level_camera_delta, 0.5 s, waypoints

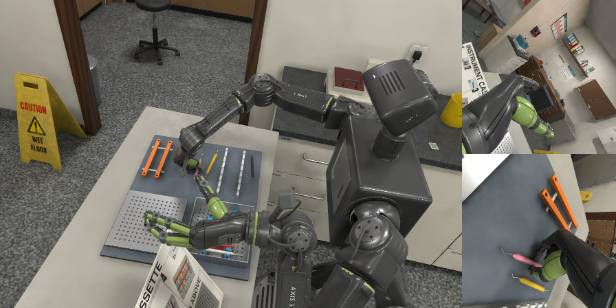R -51 943 908, 49 82 29, -85 39 35, 3, tips 17 21 125, 20 42 117, 6 35 72, -9 33 68, -19 34 62. L -53 505 405, -74 -3 68, 68 -10 73, 96, tips 15 12 123, 21 -106 124, 4 -106 125, -13 -107 122, -28 -104 102. Base. Camera 1839, 6 69 72, 100 -9 0

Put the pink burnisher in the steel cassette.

R501501499500500500498t502509499i500499499m500500501r500501499l501500500 L500500500500500500500 B500500500
